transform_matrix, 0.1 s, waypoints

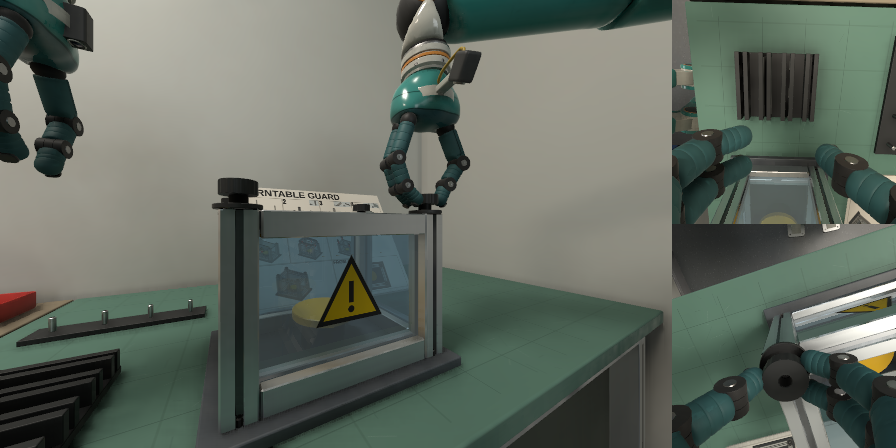R 430 -222 212, 0 0 -100, 9 100 0, 23, tips 0 -21 145, 12 19 147, -12 18 147. L 448 172 237, 0 0 -100, 99 13 0, 43, tips 0 31 145, 12 -30 146, -12 -30 146. Base. Head -17 0. Camera 187 -26 174, 96 -30 0, -30 -96 0
right matrix: -0.996 0.092 -0.001 0.430 0.092 0.996 -0.001 -0.222 0.001 -0.001 -1.000 0.212; gripper: 0.023; thumb: 0.000 -0.021 0.145; index: 0.012 0.019 0.147; middle: -0.012 0.018 0.147
left matrix: -0.133 0.991 -0.004 0.448 0.991 0.133 -0.003 0.172 -0.002 -0.004 -1.000 0.237; gripper: 0.043; thumb: 0.000 0.031 0.145; index: 0.012 -0.030 0.146; middle: -0.012 -0.030 0.146
base: 0.000 0.000 0.000
head: -0.300 0.000

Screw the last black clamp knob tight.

right matrix: -0.996 0.084 -0.004 0.429 0.084 0.996 -0.005 -0.222 0.003 -0.006 -1.000 0.213; gripper: 0.029; thumb: 0.000 -0.025 0.145; index: 0.012 0.023 0.147; middle: -0.012 0.022 0.147
left matrix: -0.134 0.991 -0.003 0.448 0.991 0.134 -0.003 0.172 -0.002 -0.003 -1.000 0.237; index: 0.012 -0.029 0.146; middle: -0.012 -0.029 0.146
head: -0.297 0.000
